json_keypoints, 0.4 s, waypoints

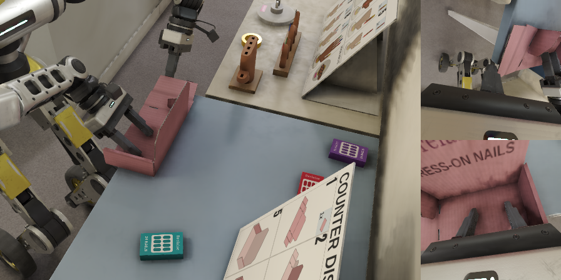R 414 43 17, 67 22 -71, 31 -95 0, 56. L 320 255 14, 10 -54 -84, 25 -80 54, 0. Base. Camera 922 -432 753, -38 57 -73, 81 58 3
{"right": {"points": [333.4, 16.5, 101.8, 402.5, 78.9, 17.1, 425.9, 6.3, 17.1]}, "left": {"points": [307.9, 319.4, 114.1, 322.0, 246.8, 19.1, 317.0, 262.8, 8.2]}, "base": [0.0, 0.0, 0.000]}

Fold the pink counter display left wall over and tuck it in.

{"right": {"points": [336.1, 16.9, 94.7, 403.6, 78.9, 8.3, 427.1, 6.3, 8.2]}, "left": {"points": [312.3, 308.8, 125.7, 323.9, 242.9, 25.5, 318.5, 259.8, 15.9]}}
